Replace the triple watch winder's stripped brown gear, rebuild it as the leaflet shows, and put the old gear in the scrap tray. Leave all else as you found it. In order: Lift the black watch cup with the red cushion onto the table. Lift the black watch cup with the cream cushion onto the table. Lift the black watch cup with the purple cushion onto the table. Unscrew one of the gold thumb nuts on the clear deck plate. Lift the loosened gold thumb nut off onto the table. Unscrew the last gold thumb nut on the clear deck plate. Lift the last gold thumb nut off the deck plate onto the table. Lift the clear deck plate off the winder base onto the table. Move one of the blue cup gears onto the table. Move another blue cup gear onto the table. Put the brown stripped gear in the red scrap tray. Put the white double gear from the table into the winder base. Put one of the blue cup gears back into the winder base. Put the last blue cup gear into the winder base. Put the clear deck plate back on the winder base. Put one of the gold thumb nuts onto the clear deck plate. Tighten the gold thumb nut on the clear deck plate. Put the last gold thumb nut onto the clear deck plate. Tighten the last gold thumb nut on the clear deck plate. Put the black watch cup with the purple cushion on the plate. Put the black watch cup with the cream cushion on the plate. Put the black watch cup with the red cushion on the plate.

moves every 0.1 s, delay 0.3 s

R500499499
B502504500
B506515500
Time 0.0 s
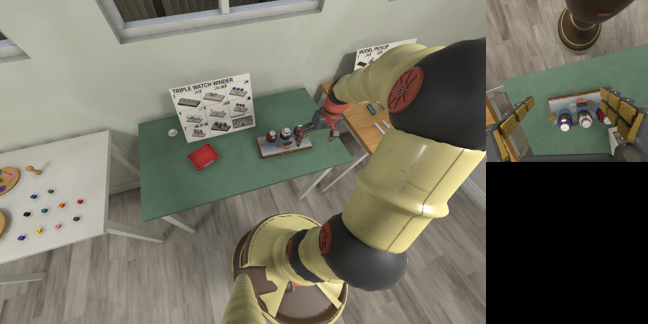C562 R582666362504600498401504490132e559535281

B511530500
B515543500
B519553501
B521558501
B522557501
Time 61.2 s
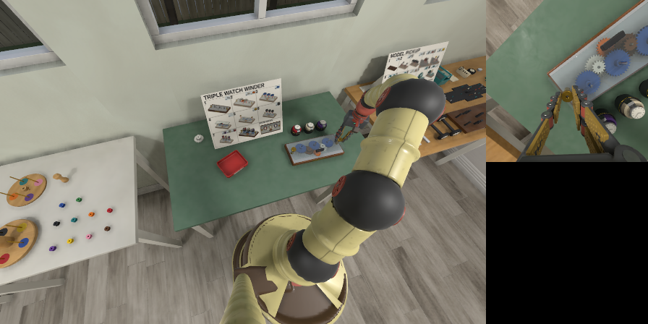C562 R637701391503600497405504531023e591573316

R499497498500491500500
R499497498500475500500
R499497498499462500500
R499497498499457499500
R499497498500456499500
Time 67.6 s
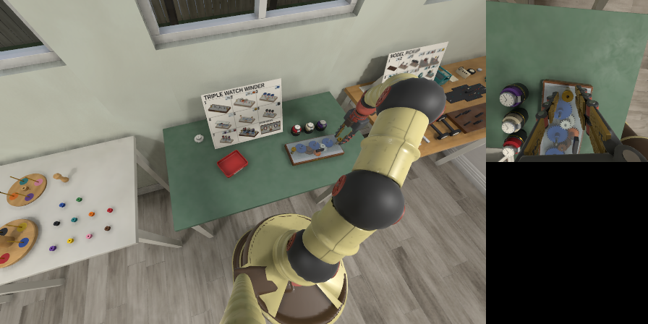C562 R634701391501600505541504409037e591572317

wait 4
R499498499500507500500
R499498499500519500500
R499498499500529500500
R500498499500533500500
R500498499501534500500
R500498499501534500500
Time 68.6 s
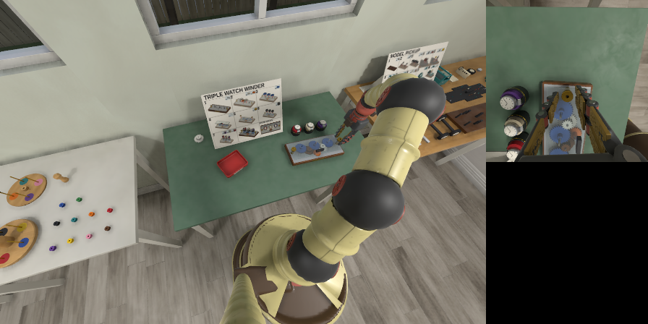C562 R634701391501600505530504405037e591573317

R499498498500533500500
R499498498500533500500
R499498499500533500500
R499498499500533500500
R499498499500533500500
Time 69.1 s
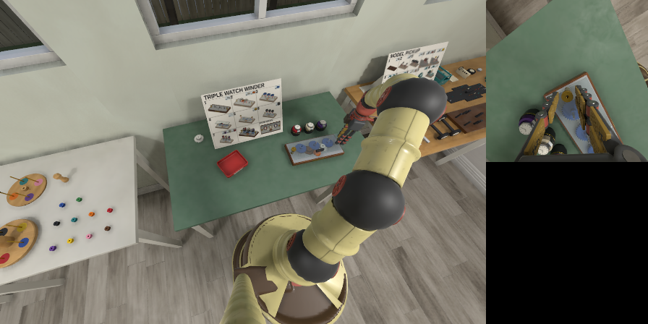C562 R635701392503600504473505404037e591572317

R499498499500533500500
R499498499500533500500
R500498499500533500500
R499498499500533500500
R499498499500534500500
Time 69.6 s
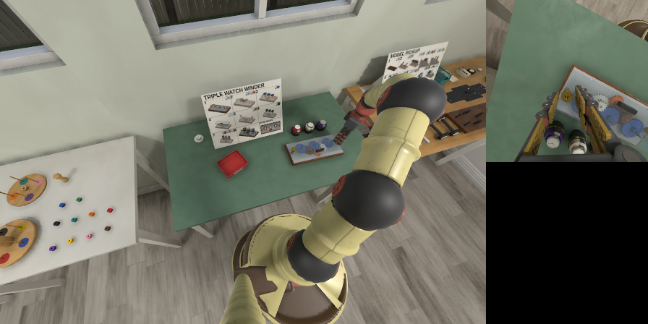C562 R636701392505600501425504434037e591572317

R499498499500534500500
R500498499500533500500
R499498499500533500500
R499498498500533500500
R498498498500533500500
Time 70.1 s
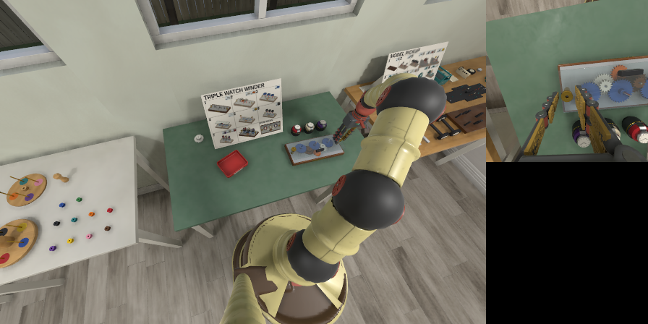C562 R637701392504600498401504487037e591572317

R499497499500533500500
R499498499500533500500
R499498499501533500500
R499498499501533500500
R500497499500533500500
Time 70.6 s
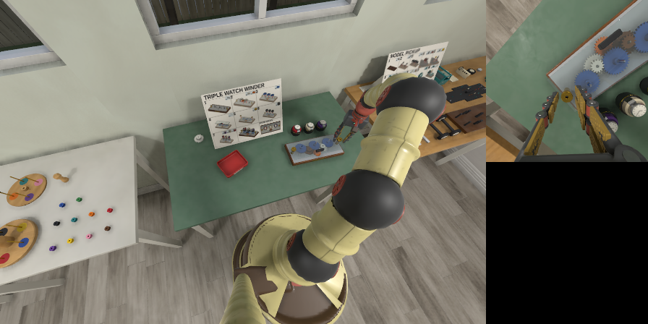C562 R637701391503600496410504543037e591572317

R500498499500534500500
R499499499500527500500
R499498499500514500500
hold
R499498499
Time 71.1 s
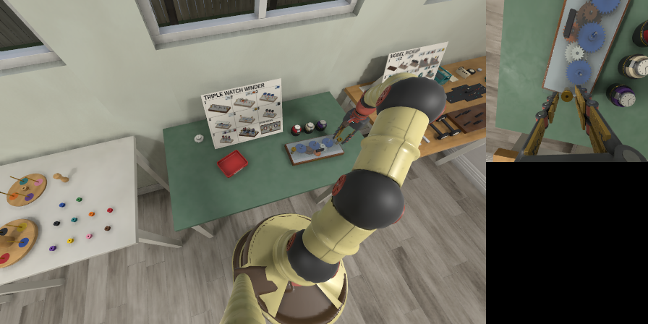C562 R637701390500600496449504586037e591572317

hold
hold
hold
hold
R499498499500500500463
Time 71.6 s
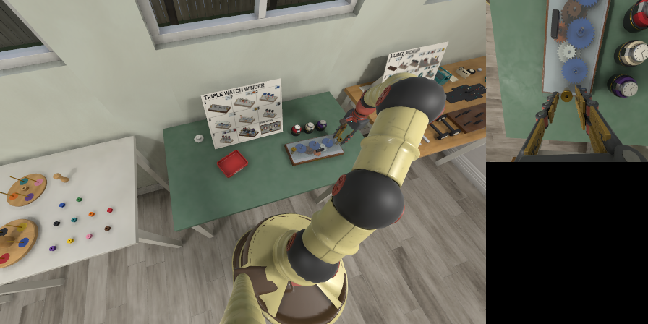C562 R637701390500600495459504591037e591572317

hold
hold
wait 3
R498497499
hold
hold
